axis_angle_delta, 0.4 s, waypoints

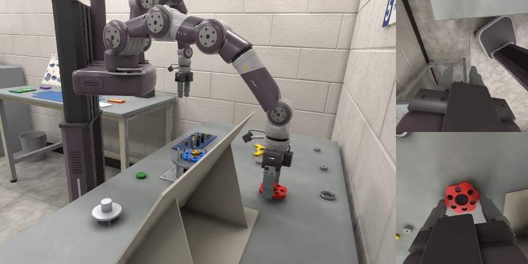R 504 -459 25, 1 0 -100, -54 -84 0, 81. L 288 324 145, -1 0 -100, -70 -72 1, 40. Base. Camera 202 -1127 409, 11 94 -31, 99 -10 4

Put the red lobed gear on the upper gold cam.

right position: -8.7 5.7 8.8; rotation: 0.01 0.00 -1.00 25.3; gripper: 7.1
left position: 0.0 0.0 0.0
base: 0.0 0.0 0.0
